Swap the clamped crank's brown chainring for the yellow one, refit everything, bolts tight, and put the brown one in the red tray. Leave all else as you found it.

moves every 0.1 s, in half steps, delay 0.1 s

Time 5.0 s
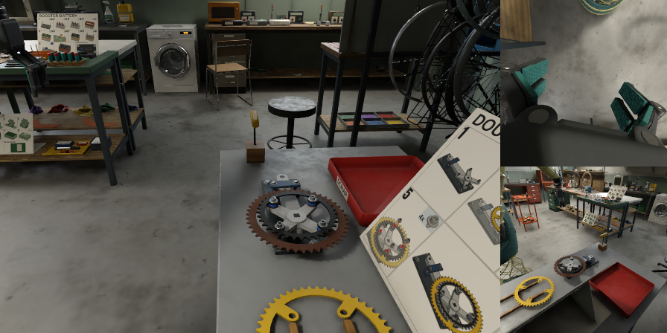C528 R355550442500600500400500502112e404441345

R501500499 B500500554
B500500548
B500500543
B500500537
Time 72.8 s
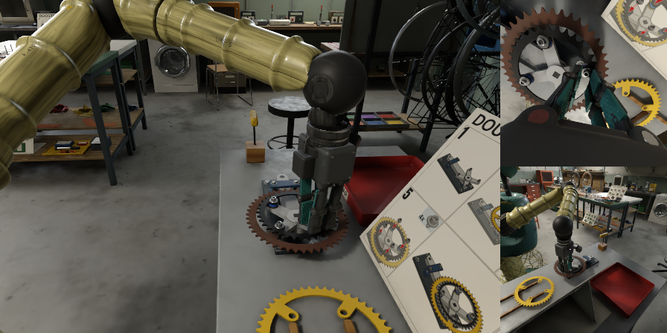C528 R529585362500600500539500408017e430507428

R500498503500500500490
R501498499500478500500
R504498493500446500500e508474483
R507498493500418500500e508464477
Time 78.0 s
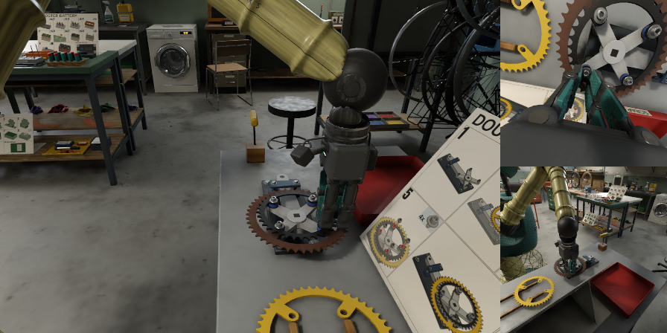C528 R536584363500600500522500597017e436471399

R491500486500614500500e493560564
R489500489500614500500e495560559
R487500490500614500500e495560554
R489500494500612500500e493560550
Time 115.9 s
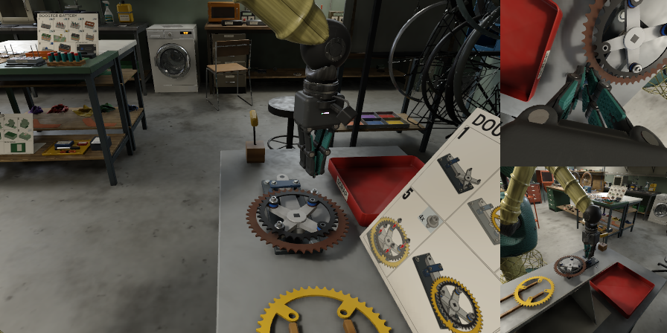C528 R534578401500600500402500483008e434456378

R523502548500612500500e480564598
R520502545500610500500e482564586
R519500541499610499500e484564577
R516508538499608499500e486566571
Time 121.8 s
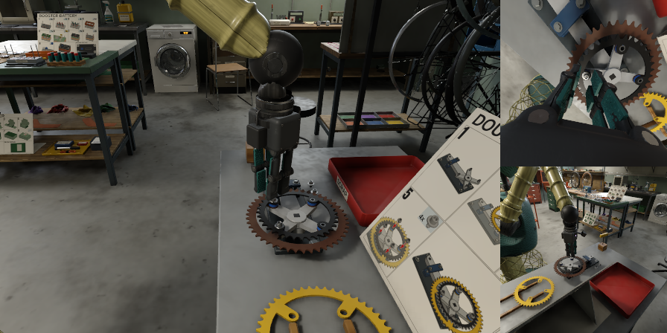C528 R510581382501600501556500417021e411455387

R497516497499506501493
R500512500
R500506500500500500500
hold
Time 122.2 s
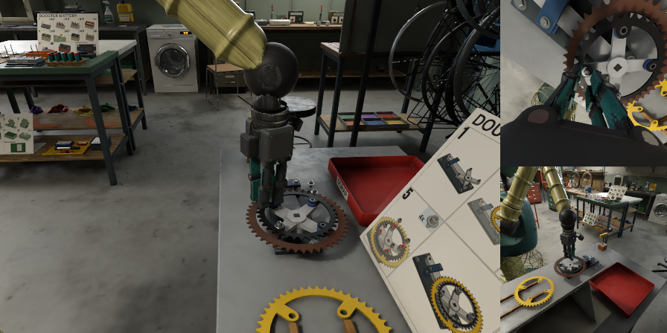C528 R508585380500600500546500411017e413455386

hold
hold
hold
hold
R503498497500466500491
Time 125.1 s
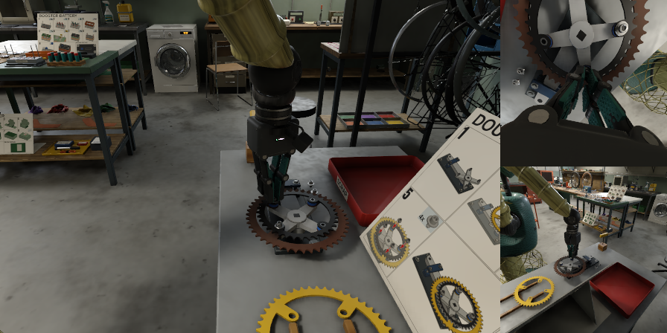C528 R510585385500600501417501445009e455447313

R491500492499410501500e478488520
R493500490499410499500e478490517
R494500489499410499500e479490519
R497500489499418501500e482492516
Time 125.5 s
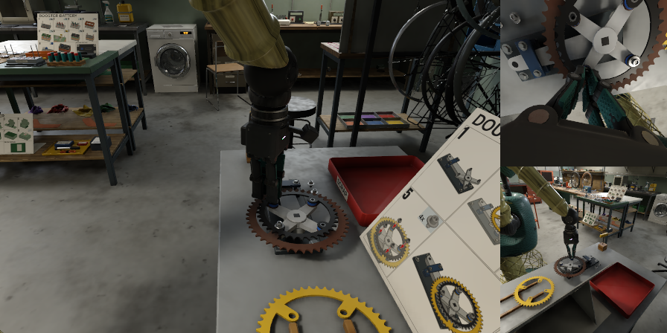C528 R508585383500600501471501404009e450445316

R498500490499430501500e486494514
R500500494499454499500e490496510
R500500497499482499500
hold
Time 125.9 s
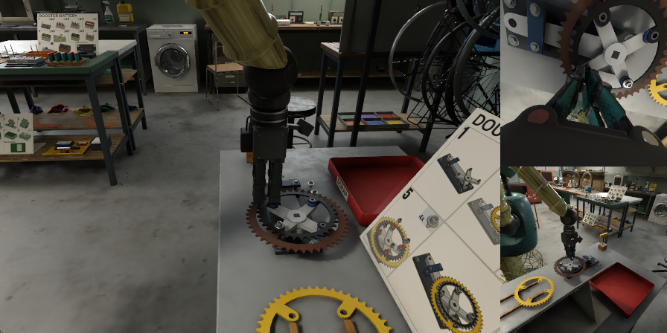C528 R508585382500600500506500400009e449444318

hold
R500500506500534500508
R500500508500572500500e461486571
R502500513499596501500
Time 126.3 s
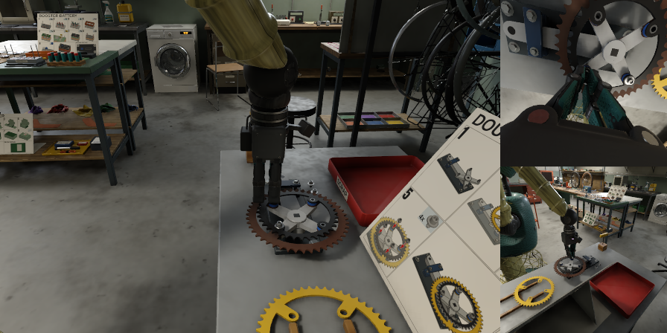C528 R508585383500600500480500402017e445443325

R504498516500610500500
R509500511499616499500e443500609
R511500508499616499500e444506614
R513498510500616500500e450512608
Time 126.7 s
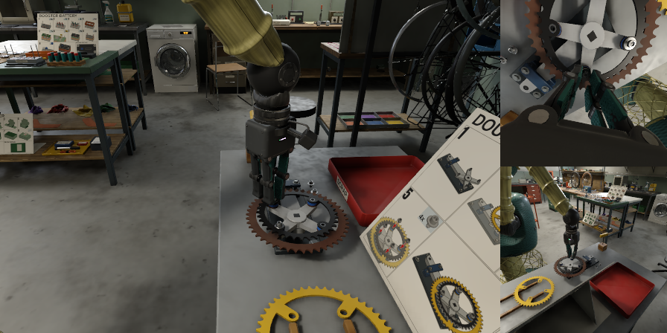C528 R510585385500600500412500452017e433443348

R514498506500616500500e456520605
R516500498500616500500e458526602
R514500497500614500500e460532601
R513500496500614500500e463538598
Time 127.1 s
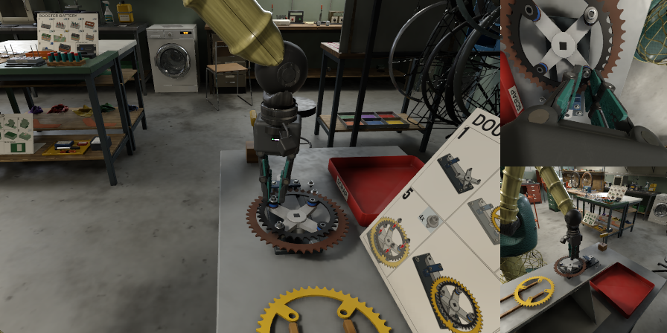C528 R513585385500600500407500537017e424448370

R511500491499616499500e465542595
R508500489499616499500e468546592
R507500487500614500500e472550588
R503500489500604500500e478546571
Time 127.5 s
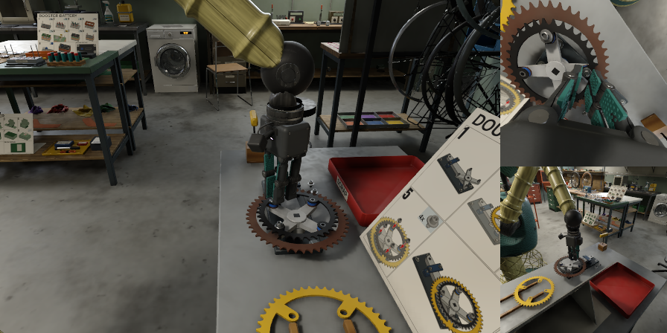C528 R515585383500600500470500595017e417458390

R500500489500594500500e489526537
R498500487500588500500e497508509
R497500486500588500500e501496496
R494500489500588500500e501492490
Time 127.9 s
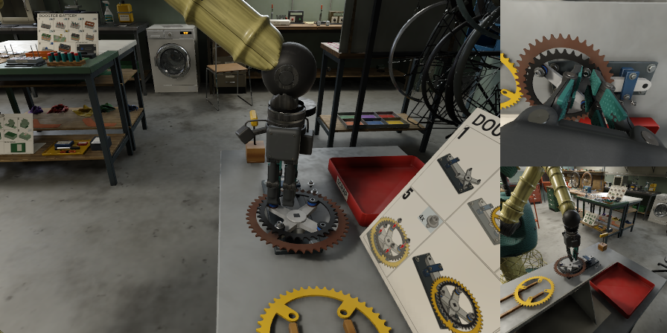C528 R515585381500600500538500592017e416461395

R493498493500588500500e497496497
R491500492500590500500e494500500
R490500493500590500500e496496493
R489500494500590500500e494492489
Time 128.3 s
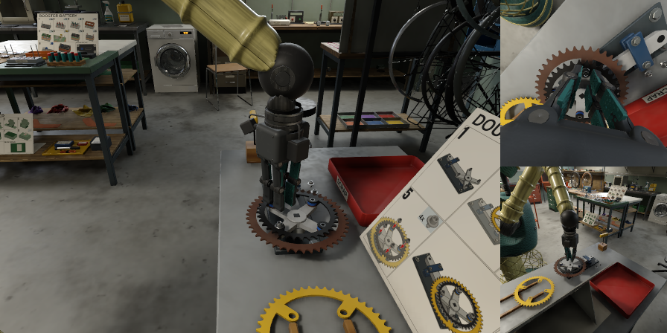C528 R514585379500600500588500548017e415460394

R489498494500588500500e494490489
R489498500500588500500e494492492
R489500503500590500500e497486483
R487500502500590500500e497488483
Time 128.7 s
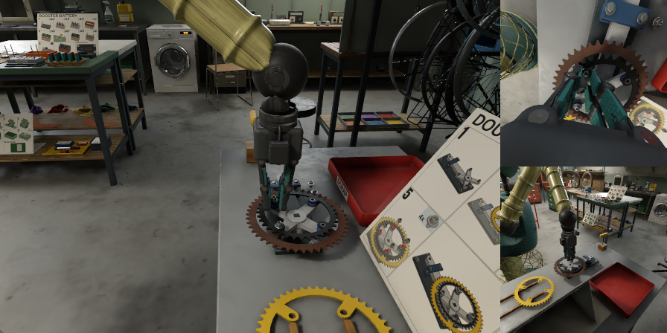C528 R511585379500600500598500482017e414458391

R490500502500588500500e496494490
R490500507500586500500e493498496
R492500509500582500500e493498499
R492498506500574500500e496494493
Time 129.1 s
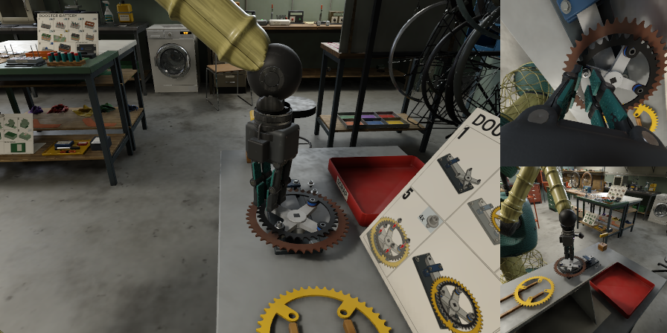C528 R509585380500600500567500426017e412457390

R494498506500558500500e500490486
R497500503500530500500
hold
hold
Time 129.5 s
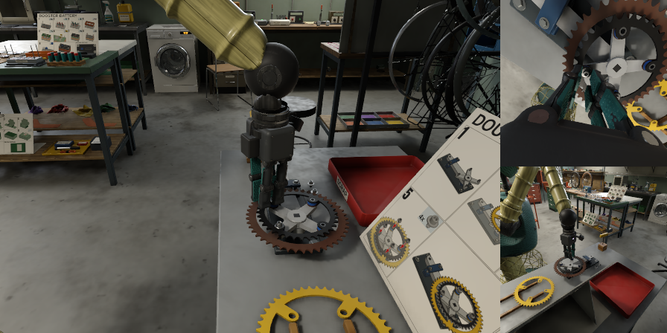C528 R509585380500600500545500411017e412456388

hold
R501498496501464501491
R506498491501428501500
R510498490500404500500
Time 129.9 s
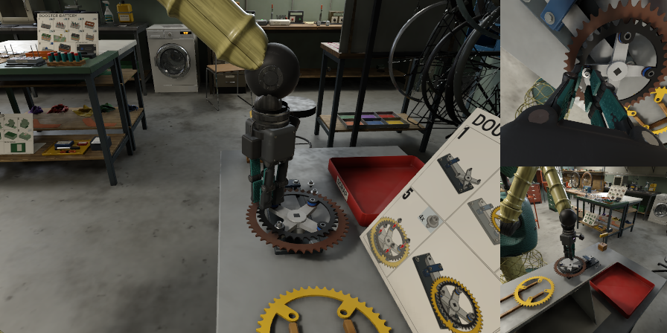C528 R509585380500600500567500426009e415452381

R510500493500390500500e549458399
R513500496500386500500e556462389
R514500497503384500497e557470391
R513500501503384500500e560478393
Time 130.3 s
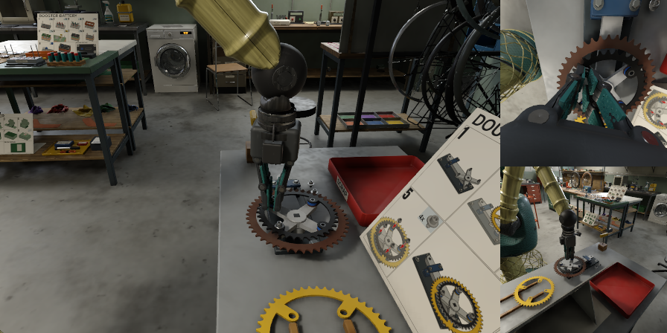C528 R512585378500600500600500502008e427445360

R513500504500384500500e563486396
R511500508500384500500
R510500510503384500500
R507500513503384500500
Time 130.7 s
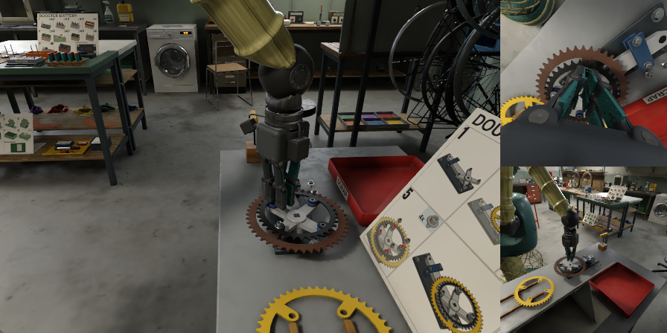C528 R515585380500600499570501571008e436443344

R503500514501384501500e567514400
R500500514501384501500e570520398
R497500514501384501500e568526402
R494500514501386501500
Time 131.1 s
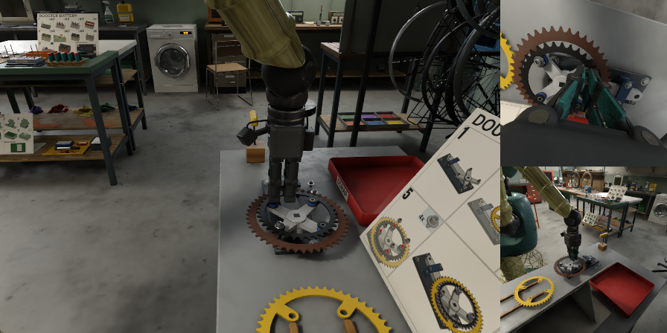C528 R516585383501600499478501598008e453447319

R493500513503390503500e549528433
R490500510503392503500e525516463
R489500509501394501500e508506486
R486500506501396501500e499498499
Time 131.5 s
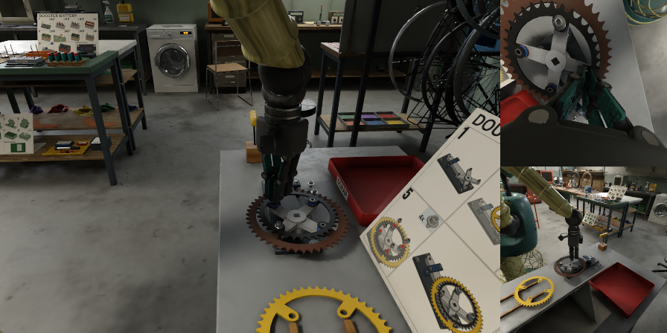C528 R514585385500600499413501549008e459450310

R486500503501398501500e493494504
R487500502500402500500e489492509
R487500499500404500500e483492511
R487500496501406501500e480490514
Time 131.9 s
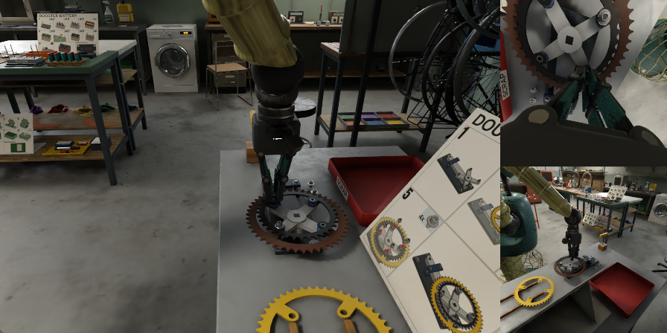C528 R511585386501600500403501476008e457448312

R489500494499408501500e479488516
R490500493499408501500e479488519
R491500492500408500500e476488519
R493500490500408500500e478490517
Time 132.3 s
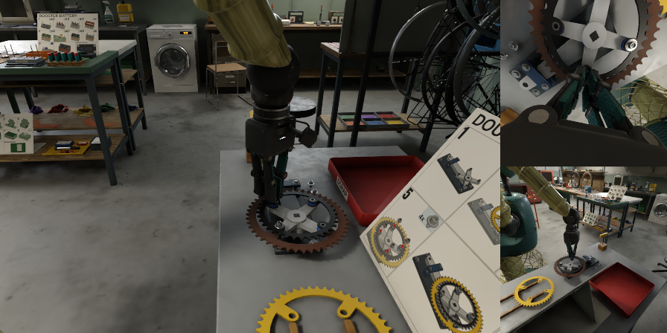C528 R509585384500600500434500425008e453447315

R494500489500410500500e479490516
R496500490499420499500e482492516
R497500492499432499500e487494513
R500500494499456501500e492498509
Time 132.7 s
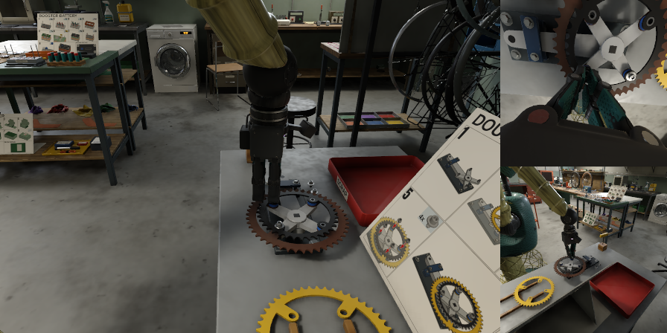C528 R508585382500600501498501400008e448444318

hold
hold
hold
R499500504499534499509
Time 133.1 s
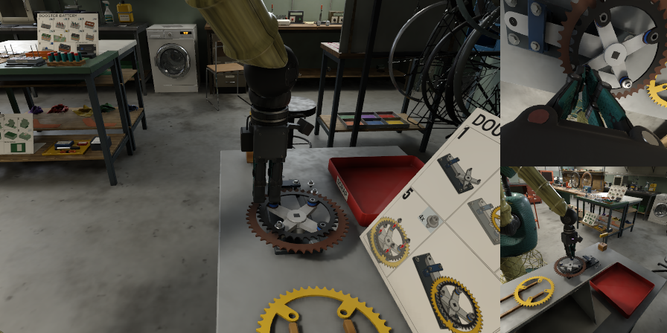C528 R508585382500600500505500400008e448444319

R500500508500570500500
R502500513500596500500
R506500514500610500500e446492607
R509500511500616500500e443498615
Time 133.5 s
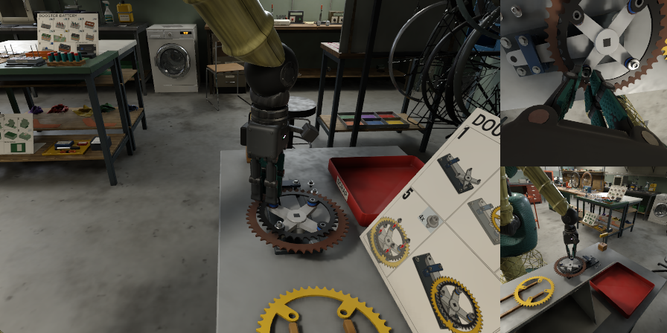C528 R509585384500600500442500418017e438442336

R511498511500616500500
R513498507500616500500
R514500503500616500500e454520606
R513500501500616500500e456528608
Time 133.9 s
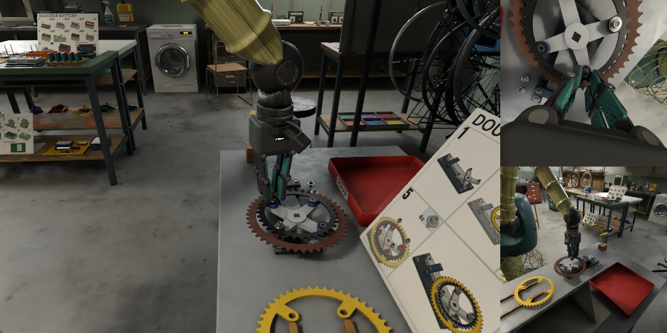C528 R512585385500600501400500494017e428445359

R513498498499616501500e460534604
R514498494499614501500e464540599
R514500491499614499500e465544595
R508502489499616499500e468548592
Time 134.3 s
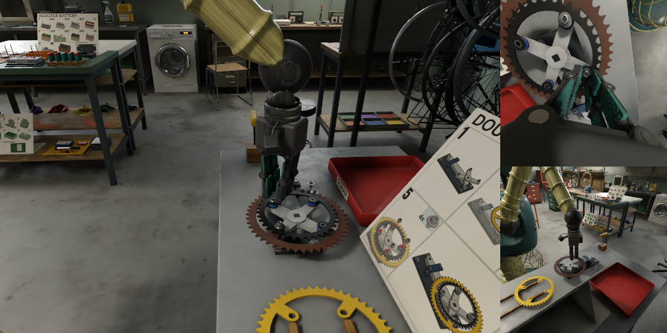C528 R514584385500600500424499565017e422450376

R504500487500614500500e472550588
R503500489500604500500e484538560
R501500487500594500500e493522530
R500500486500590500500e499506507
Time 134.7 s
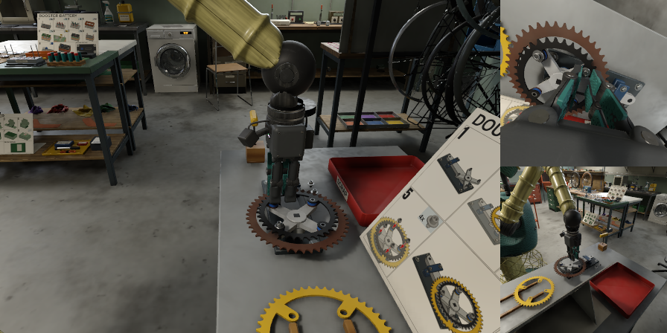C528 R516584382500600500505500600017e416461394

R496500487500588500500e501494493
R494500489500588500500e499498496
R493500490500590500500e496498499
R491500494499590501500e497496494
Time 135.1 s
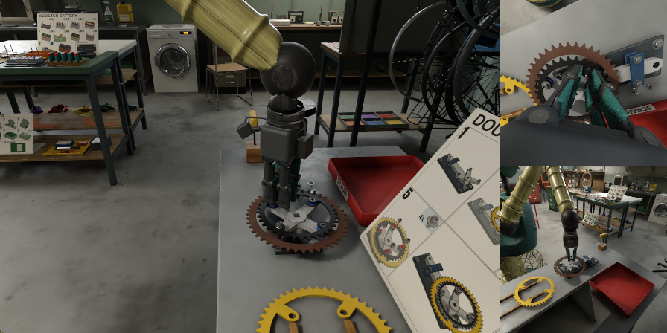C528 R515585380500600500567499574017e415460394

R490498493499588501500e497492492
R489500494500588500500e496492490
R489500497500590500500e494490489
R489500500500590500500e493492490
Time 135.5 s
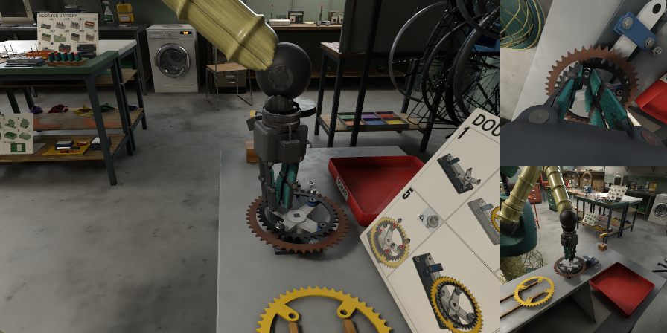C528 R512585379500600500599500516017e414459392

R489498500500588500500e491492492
R489498500500588500500e493492493
R489500503500588500500e496488484
R490500507500588500500e496490484
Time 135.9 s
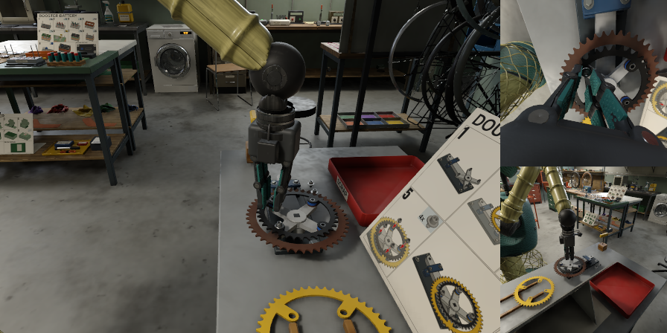C528 R510585379500600500587500451017e413457389

R493498507500582500500e493494493
R493498507500574500500e494498500
R494500506500558500500e496498499
R497500503500530500500e499498499
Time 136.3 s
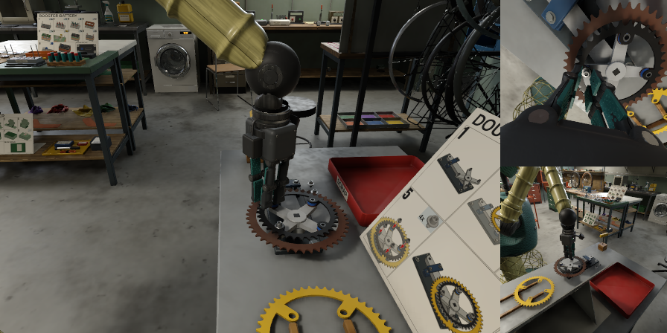C528 R509585380500600500548500412017e412456389

hold
hold
hold
R501500496500464500491
R506500491500428500500
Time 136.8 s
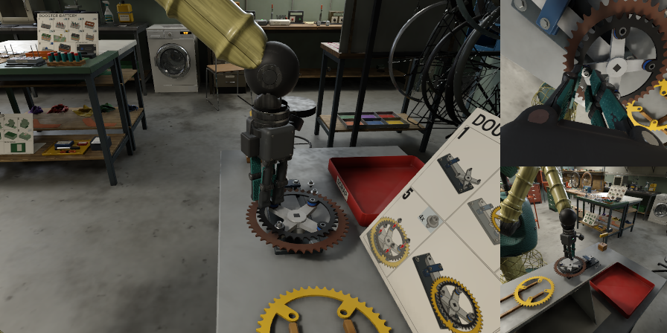C528 R509584380500600500545500411017e412456389

R510500490500404500500
R511498491500390500497
R513500496500384500500e556460389
R514500497501384501500
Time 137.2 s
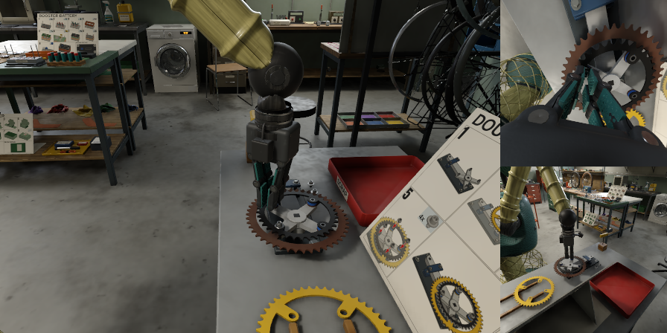C528 R511585379500600499591500459008e420448372

R513500501501384501500
R513500504503384500500
R511500508503384500500
R510500510500384500500e564500398
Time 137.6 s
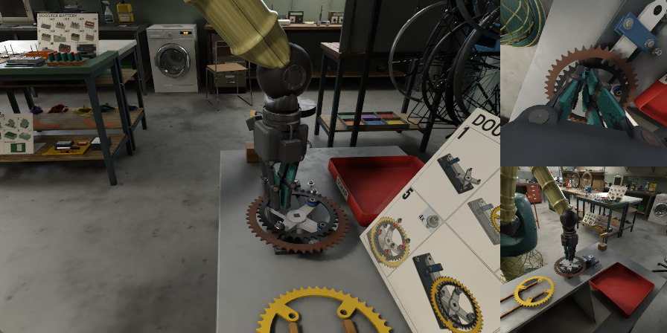C528 R514585379500600500584500554008e436443345

R507500513500384500500
R506500514501384501500
R502500516503386503500
R499500516503386500500e567526403
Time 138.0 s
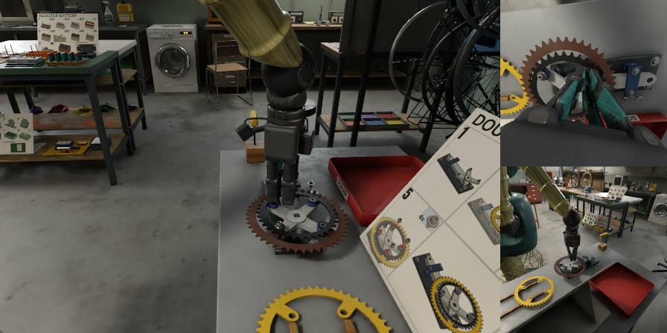C528 R516584381500600499522501598008e446444329

R494500514503386500500
R493500513501388501500e552528427
R490500510501392501500e528516463
R489500509501396501500e508504486
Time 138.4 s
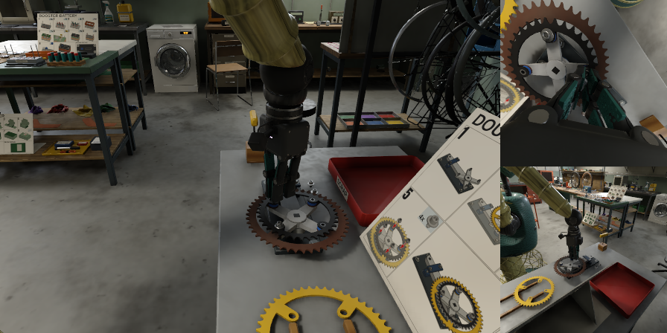C528 R515584385501600499431501573008e459450311

R486500506501398501500e497498500
R486500503501398501500e490494504
R486500500501400501500e486492509
R487500499500404500500e485492513
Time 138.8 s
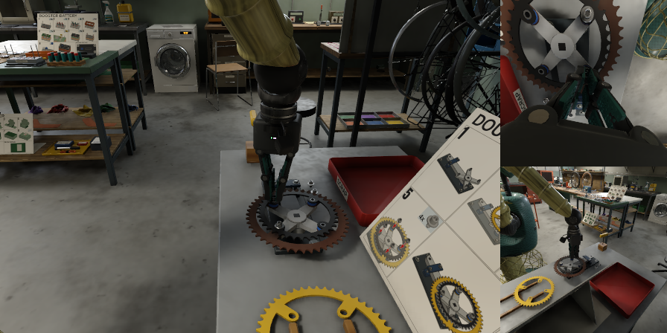C528 R512584386501600500400501503008e457449312

R487500496499406501500e482490516
R489500494499408501500e479490516
R490500493500408500500e478488517
R491500492500408500500e478488517
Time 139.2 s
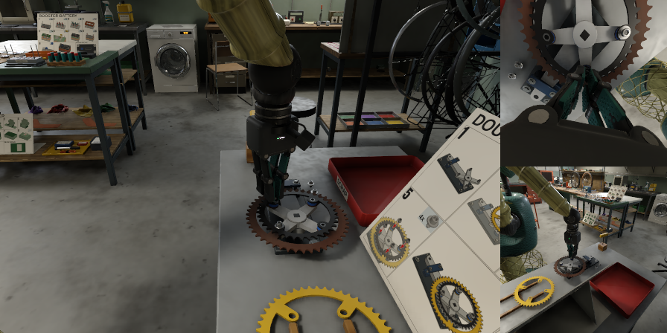C528 R510584385500600500422500437008e453446315

R493500490500408500500e479490519
R496500490500410500500e480492517
R497500489499420499500e482492516
R498500490497432500500e486494514
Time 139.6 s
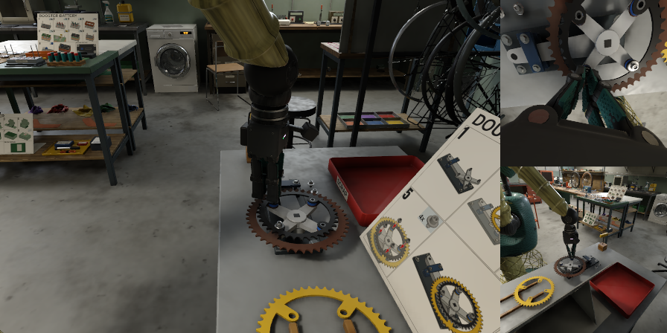C528 R508584383500600501479501402008e449444318

R500500494497456500500e492496511
hold
R500500500500498500500
hold
